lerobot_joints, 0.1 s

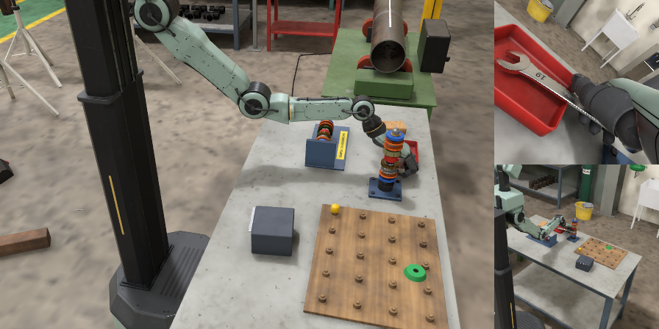R joints -7 40 55 -12 -59 10, 832 69 -9, 0 -10 -100, 100 -4 0, 0, tips 70 119 94, 30 80 115, 6 82 121, -17 77 115. Torso joints 673. Base. Camera 694 -1270 894, -22 80 -56, 97 25 -2
{"j1.pos": -6.9, "j2.pos": 40.0, "j3.pos": 54.6, "j4.pos": -11.6, "j5.pos": -58.9, "j6.pos": 10.2, "grip.pos": 0, "thumb_x.pos": 70.2, "thumb_y.pos": 118.5, "thumb_z.pos": 93.7, "index_x.pos": 29.8, "index_y.pos": 79.9, "index_z.pos": 114.6, "middle_x.pos": 6.3, "middle_y.pos": 82.1, "middle_z.pos": 120.9, "ring_x.pos": -16.8, "ring_y.pos": 77.0, "ring_z.pos": 114.9, "t1.pos": 673.0, "forward.pos": 0.0, "left.pos": 0.0, "turn_left.pos": 0.0}

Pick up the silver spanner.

{"j1.pos": -6.8, "j2.pos": 40.4, "j3.pos": 53.5, "j4.pos": -11.2, "j5.pos": -58.1, "j6.pos": 10.2, "grip.pos": 0, "thumb_x.pos": 67.9, "thumb_y.pos": 119.2, "thumb_z.pos": 92.9, "index_x.pos": 29.8, "index_y.pos": 74.9, "index_z.pos": 110.6, "middle_x.pos": 6.3, "middle_y.pos": 77.1, "middle_z.pos": 116.9, "ring_x.pos": -15.8, "ring_y.pos": 73.0, "ring_z.pos": 110.9, "t1.pos": 673.0, "forward.pos": 0.1, "left.pos": 0.0, "turn_left.pos": 0.0}
